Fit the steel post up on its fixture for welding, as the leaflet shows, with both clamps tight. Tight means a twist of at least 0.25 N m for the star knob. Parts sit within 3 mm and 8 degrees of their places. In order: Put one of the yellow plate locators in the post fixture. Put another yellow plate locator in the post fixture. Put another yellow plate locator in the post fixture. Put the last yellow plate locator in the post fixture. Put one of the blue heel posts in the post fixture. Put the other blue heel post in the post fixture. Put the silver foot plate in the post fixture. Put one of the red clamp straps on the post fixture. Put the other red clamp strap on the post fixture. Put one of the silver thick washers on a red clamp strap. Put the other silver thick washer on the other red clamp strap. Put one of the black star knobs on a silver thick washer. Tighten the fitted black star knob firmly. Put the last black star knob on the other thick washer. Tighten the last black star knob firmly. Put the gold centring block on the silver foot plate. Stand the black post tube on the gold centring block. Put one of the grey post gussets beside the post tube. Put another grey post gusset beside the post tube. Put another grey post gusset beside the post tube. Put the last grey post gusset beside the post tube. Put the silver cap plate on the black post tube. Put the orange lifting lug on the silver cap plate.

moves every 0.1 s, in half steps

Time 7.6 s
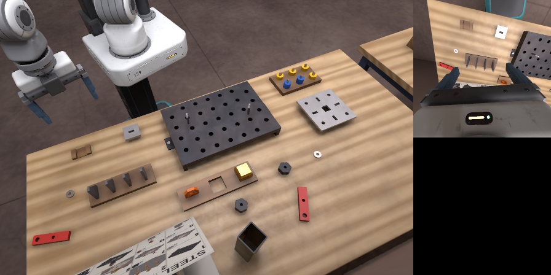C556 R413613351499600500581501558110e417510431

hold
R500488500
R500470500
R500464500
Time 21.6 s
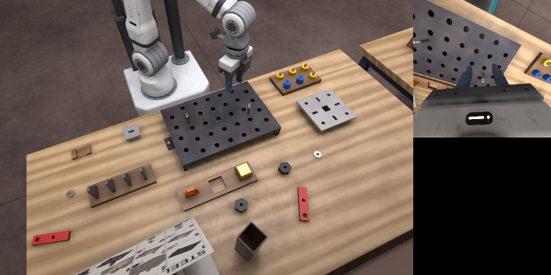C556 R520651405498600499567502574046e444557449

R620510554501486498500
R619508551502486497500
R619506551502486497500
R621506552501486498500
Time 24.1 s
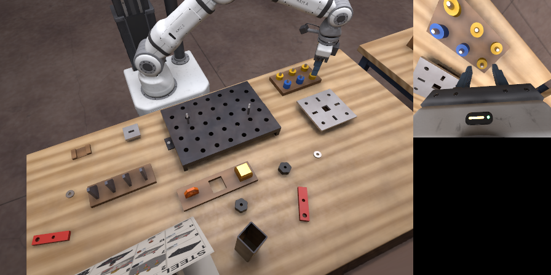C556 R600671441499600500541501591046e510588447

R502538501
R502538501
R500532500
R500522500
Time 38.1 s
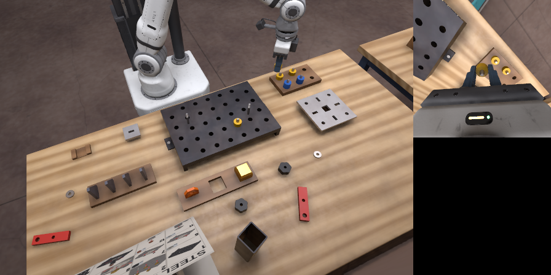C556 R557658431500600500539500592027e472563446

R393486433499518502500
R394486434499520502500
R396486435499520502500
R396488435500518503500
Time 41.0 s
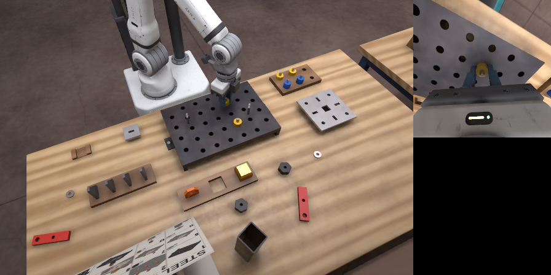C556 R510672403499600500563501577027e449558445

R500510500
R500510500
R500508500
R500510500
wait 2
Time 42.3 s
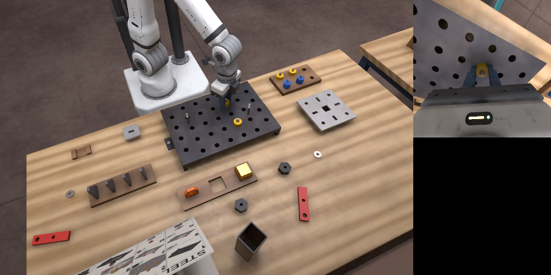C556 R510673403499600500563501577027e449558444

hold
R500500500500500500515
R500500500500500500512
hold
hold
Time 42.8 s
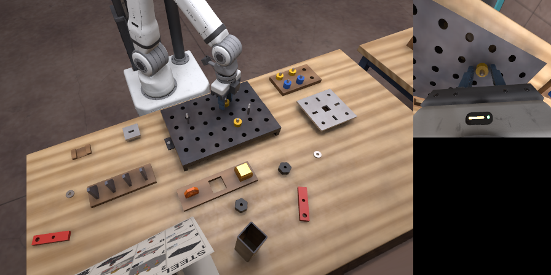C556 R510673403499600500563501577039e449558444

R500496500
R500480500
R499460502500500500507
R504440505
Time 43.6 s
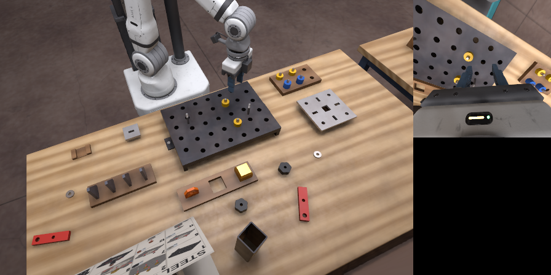C556 R521656410498600500560501580046e446557448

R600494567501490498500
R604502567501488498500
R608502565501488498500
R610502567501488498500
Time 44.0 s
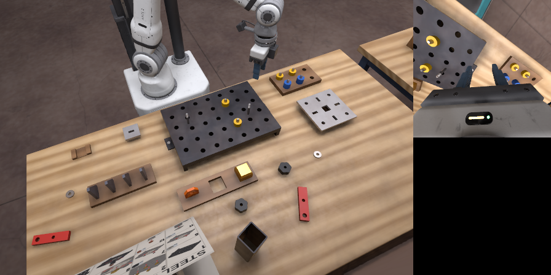C556 R544656425499600500553501585046e459559446

R610500567501490498500
R608502565501490498500
R606504566501488498500
R608510565501490498500
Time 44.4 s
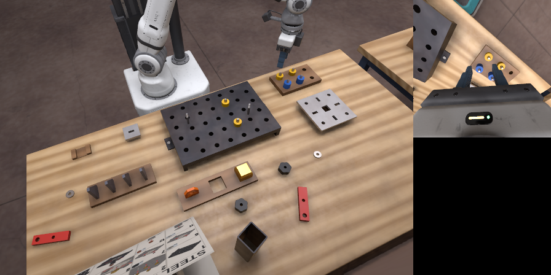C556 R567656439499600500546501589046e477565447

R602520561500490500500
R575548546500492500500
R545570531501494498500
R519562514
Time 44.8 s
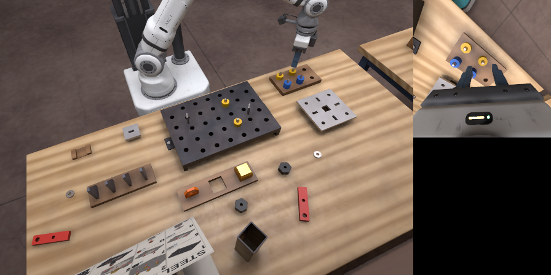C556 R581667448498600500541501591046e493574450

R505540504
R498520499
R498512499
R500508500
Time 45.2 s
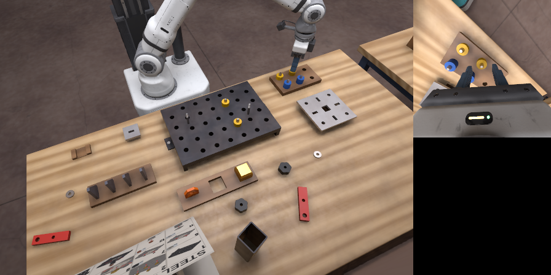C556 R581671448499600500541500591046e495575450

hold
hold
R500500500
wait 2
R500502500
R500512497
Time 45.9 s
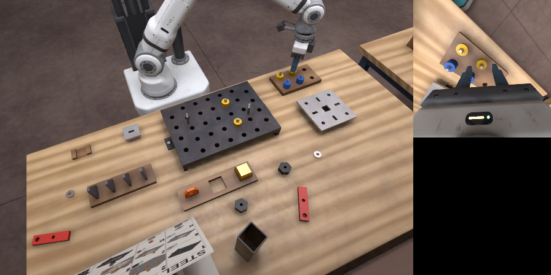C556 R581672448499600500541500591046e495575450

R498524496
R500530497
R502530501
R502526501
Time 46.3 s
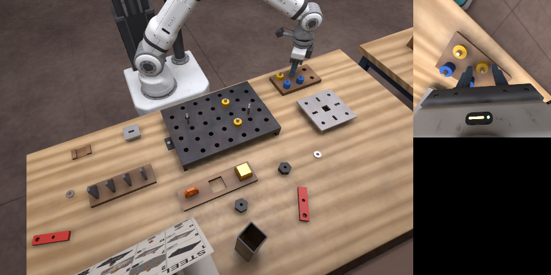C556 R581678447499600500541500591046e498577450

R500518500
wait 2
R500500500500500500460
R500500500500500500460
R500500500500500500460
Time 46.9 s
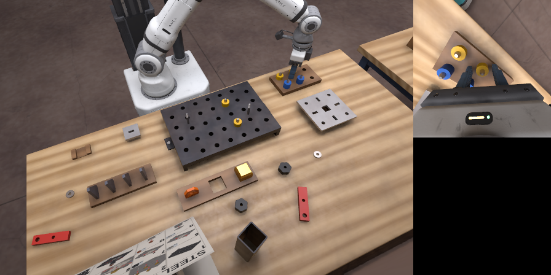C556 R581680447499600500541500591045e498578450

hold
R500500500500500500464
hold
hold
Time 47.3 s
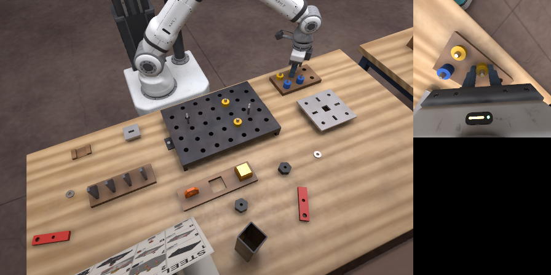C556 R581680447499600500541501591027e498578450

hold
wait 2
R500478500
R498454499
R491436496500504500500
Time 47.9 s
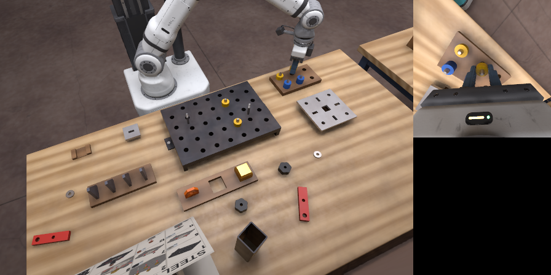C556 R581674447499600500541500591027e497576450

R480434490500508500500
R456438475500512500500
R431450459500514500500
R410468446500518500500
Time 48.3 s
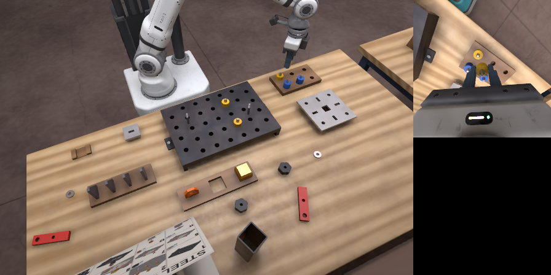C556 R569662441500600500550500587027e485569448

R401482439499522502500
R395490437499524502500
R394492439499524502500
R394490439499526502500
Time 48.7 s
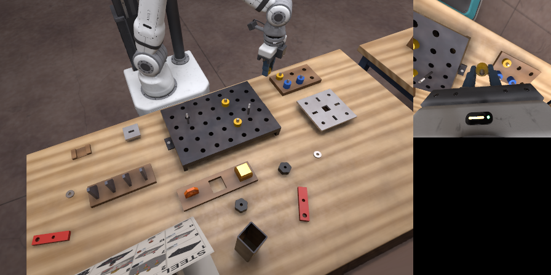C556 R547660427499600500564500576027e467562446

R394490439499526502500
R395490437500526500500
R395490437500526500500
R394488439500528503500
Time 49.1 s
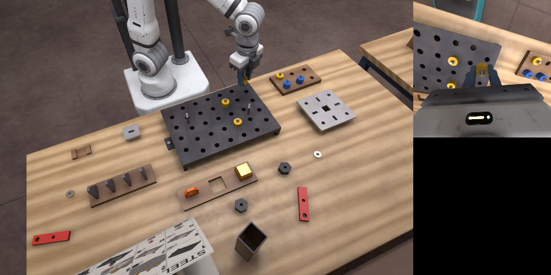C556 R525658414500600501578500562027e450558448

R394484439500526503500
R394484439499524502500
R392486440499524502500
R394494441499522502500
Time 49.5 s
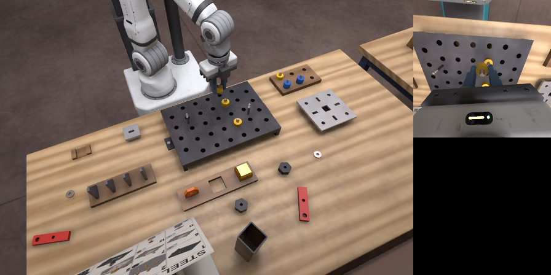C556 R502655401500600501588499547027e437557453

R400504443499520502500
R423534456498518503500
R451560471498514503500
R478556486499508502500
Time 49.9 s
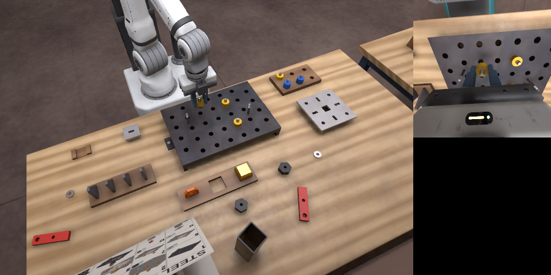C556 R488664393499600501593501536027e435557455

R494536495
R501520498
R503512500
hold
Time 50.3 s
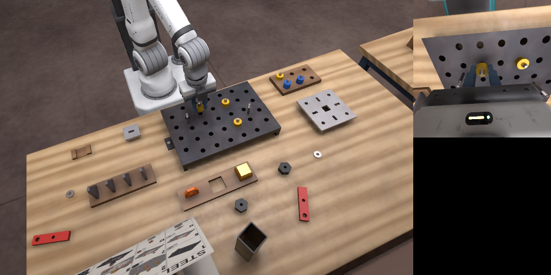C556 R488668393499600500593501536027e438557452

R500502500
hold
hold
hold
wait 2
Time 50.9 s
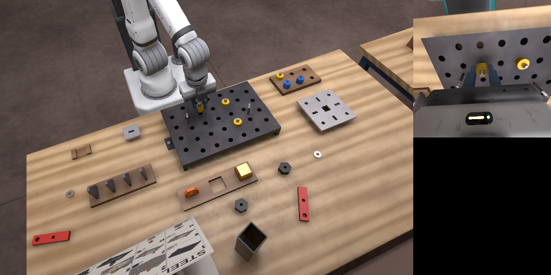C556 R488668393499600500593501536027e438557452

R498500499502500501500
R500504497
R501506498
R500508500
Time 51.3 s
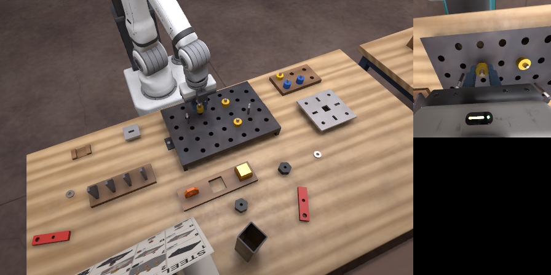C556 R488669393499600501593501536027e439557451

R499508502
R500508500
R500508500
R500510500
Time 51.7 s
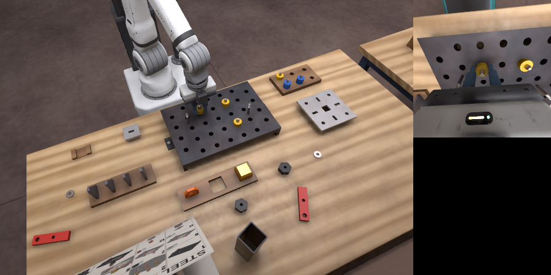C556 R488671393499600501593501536027e439557450

R500510500
R500508500
R500508500
R500508500
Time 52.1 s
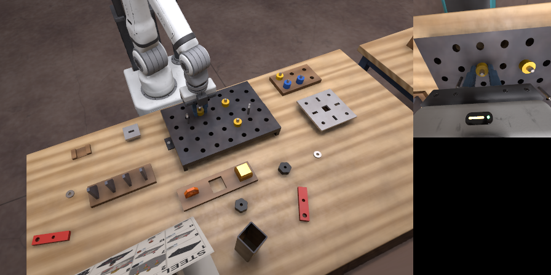C556 R488673393499600501593501536027e440557449

R500508500
hold
hold
R500500500
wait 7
R500500500500500500514
R500500500500500500512
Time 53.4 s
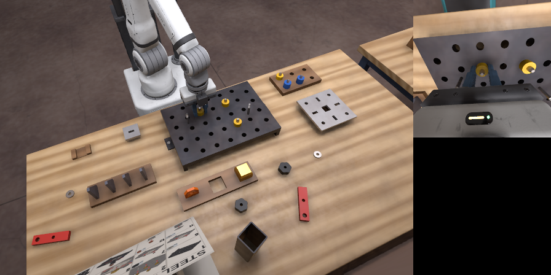C556 R488673393499600501593501536028e441557449

hold
hold
hold
R500486500
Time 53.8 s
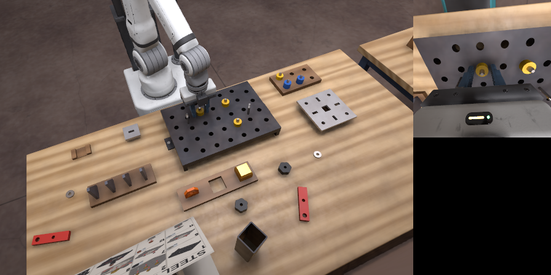C556 R488673393499600501593501536039e441557449

R499468502500500500507
R503446502500498500500
R509430504500494500500
R528430516500490500500
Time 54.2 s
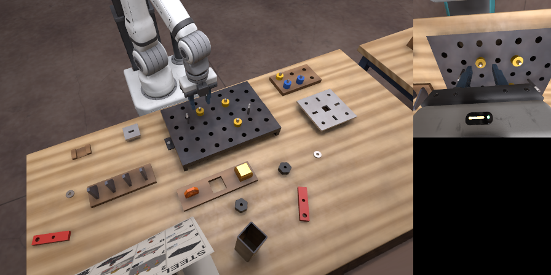C556 R489661394499600501592501538046e436557454

R552442534500486500500
R579464548500480500500
R593486556500476500500
R601500562500474500500
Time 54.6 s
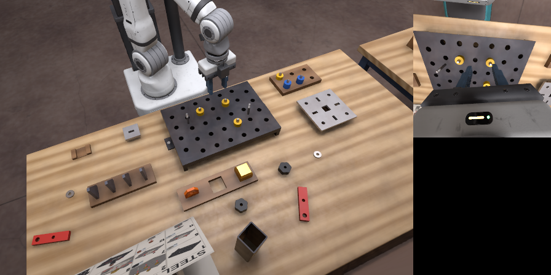C556 R506654404498600500586502552046e436557454

R604504567501472498500
R606504569501470498500
R606504566501470498500
R608504563501470498500
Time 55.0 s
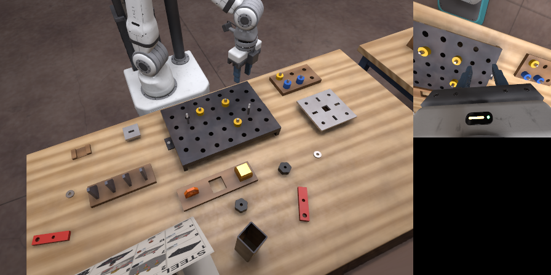C556 R528655418498600499572502569046e447557449

R606504561501470498500
R605506563503470500500
R604504565503470500500
R604508565501472498500
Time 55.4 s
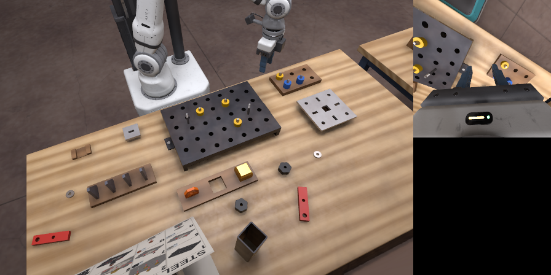C556 R550655432498600500555501583046e464561447

R604514565501474498500
R587536554501478498500
R561564535501482498500
R532566517501488498500
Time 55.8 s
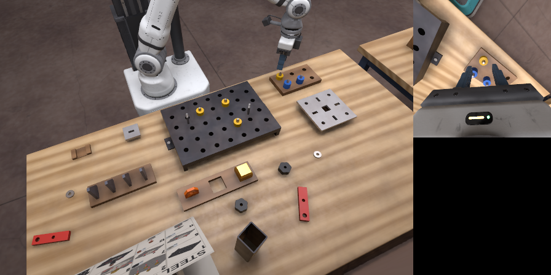C556 R566664442498600500542501591046e480567449

R512550504
R500530500
R498516499
R500508500
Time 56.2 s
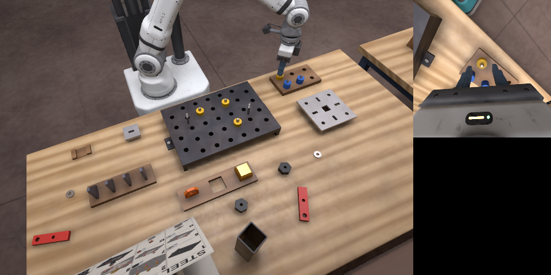C556 R567670442499600500541501591046e484569448

R498504499
R498502499
hold
hold
R500514500
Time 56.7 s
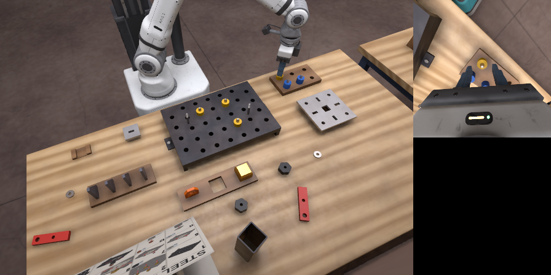C556 R567670442499600500541501591046e484569448

R501528498498498499500
R501538498
R497538500
R497530500
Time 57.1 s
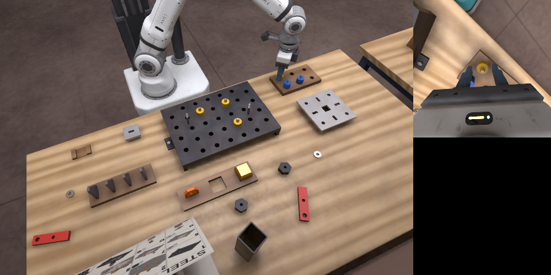C556 R567678442499600499541501591046e487570448

R499518502
R499508502
R500502500
hold
R500500500500500500460
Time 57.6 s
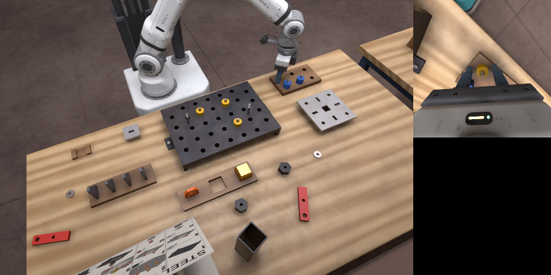C556 R566680442499600499541501591046e488571448

R500500500500500500460
R500500500500500500460
R500500500500500500462
hold
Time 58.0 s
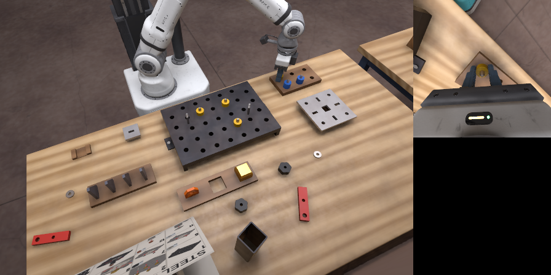C556 R566680442499600499541501591028e488571448

hold
hold
hold
R502476501
R501452498500502500500
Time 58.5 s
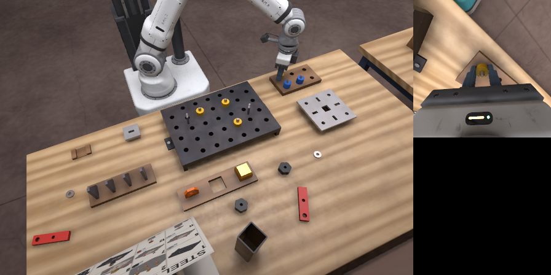C556 R567677442499600499541501591027e488571448

R493432492500506500500
R483428480500510500500
R458432456500514500500
R434446434500518500500
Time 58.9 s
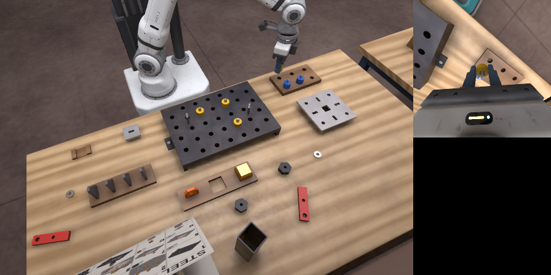C556 R560663435500600500548501588027e478566447

R420464420500522500500
R414478414500524500500
R412484410499526502500
R410484406499528502500
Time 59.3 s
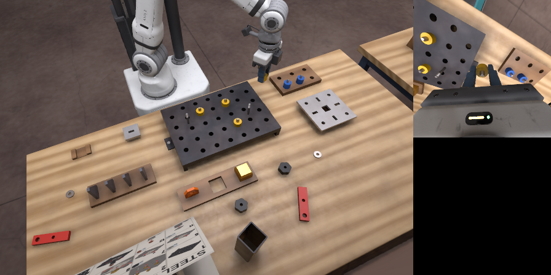C556 R542658417500600500564500577027e463561444

R410482406499530502500
R409478405499530502500
R410480406499530502500
R411484409499528502500
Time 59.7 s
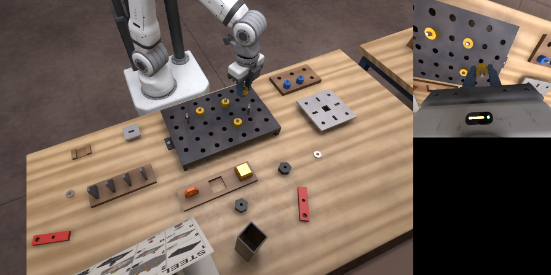C556 R523654396500600500579500561027e452558443

R409486411499528502500
R407486411499528502500
R409496411499526502500
R416512415499524502500
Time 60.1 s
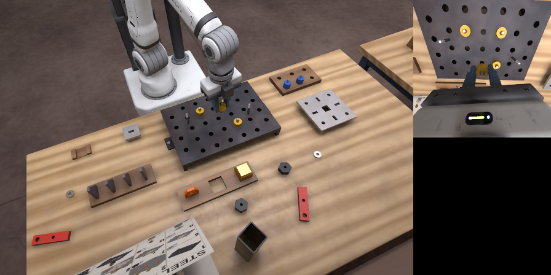C556 R504652378500600501590500544027e447558443

R437548434499520502500
R462574457499514502500
R484568478499508502500
R494544491500504500500
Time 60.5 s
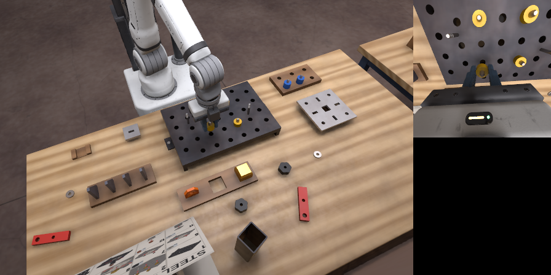C556 R496665370499600501593501536027e449559436

R500522500500502500500
R502512501
R502506501
hold
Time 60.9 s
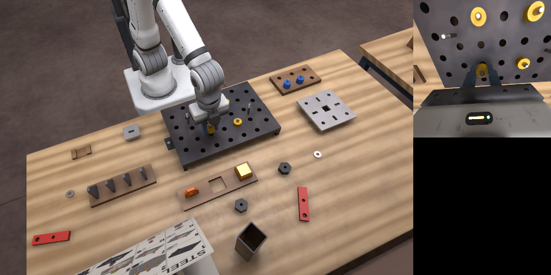C556 R497668370499600501594501535027e450560434

R502500501
hold
hold
hold
R499502502502500501500
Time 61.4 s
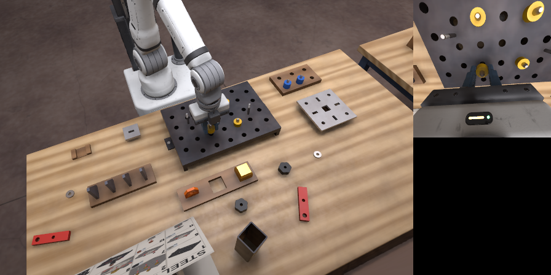C556 R497668370499600501594501535027e451560434

R500504503503500502500
R502506501504500501500
R502508501
R499508502502500501500
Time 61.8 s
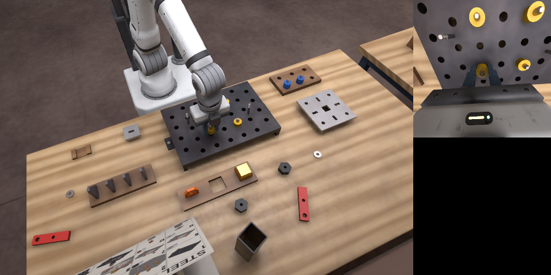C556 R497669370498600503594500535027e452560432

R499508502
R500508500
R500510500
R499510502
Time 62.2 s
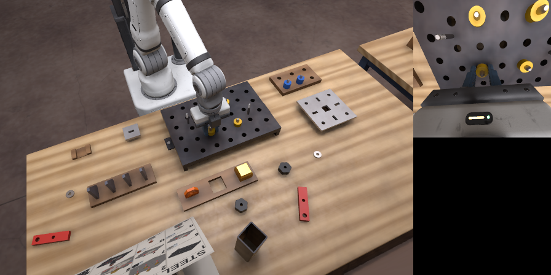C556 R497672370498600503594501535027e452560431

R500508500
R500508500
R502510501
R500508500
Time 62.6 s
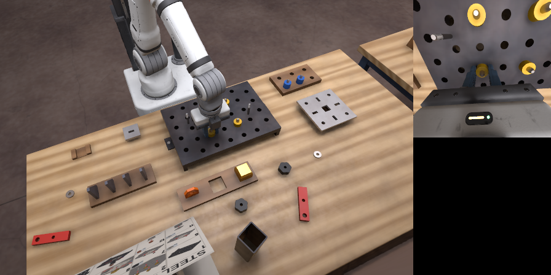C556 R497673370498600503594501535027e453561430

R499508502
R499510502
hold
hold
R501500498500500500500
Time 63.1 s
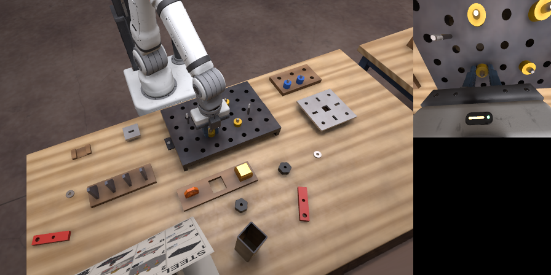C556 R497673370498600502594501535027e453561430

hold
hold
hold
R500500500
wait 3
R500500500500500500514
R500500500500500500512
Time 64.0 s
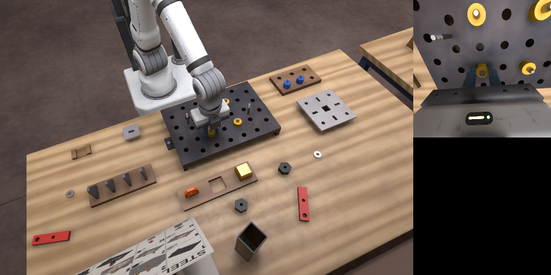C556 R497673370498600502594501535027e453561430

hold
hold
hold
hold
R500496500
